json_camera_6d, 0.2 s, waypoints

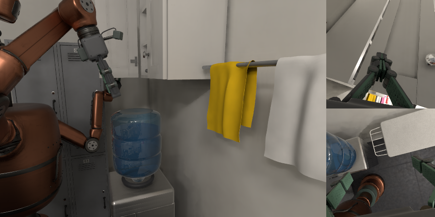R -160 -46 618, 32 90 29, 34 17 -92, 138. L -271 -264 1239, 53 -66 -53, -70 2 -72, 0. Camera 1574, 0 -98 -18
{"right": {"position": [-0.160, -0.046, 0.618], "rotation": [0.884, -0.392, 0.256, 0.343, 0.171, -0.923], "gripper": 0.138}, "left": {"position": [-0.271, -0.264, 1.239], "rotation": [-0.488, -0.747, 0.452, -0.697, 0.022, -0.717], "gripper": 0.000}}

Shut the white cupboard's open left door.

{"right": {"position": [-0.160, -0.046, 0.617], "rotation": [0.883, -0.393, 0.256, 0.343, 0.169, -0.924], "gripper": 0.138}, "left": {"position": [-0.311, -0.212, 1.197], "rotation": [-0.420, -0.723, 0.549, -0.848, 0.096, -0.522], "gripper": 0.000}}
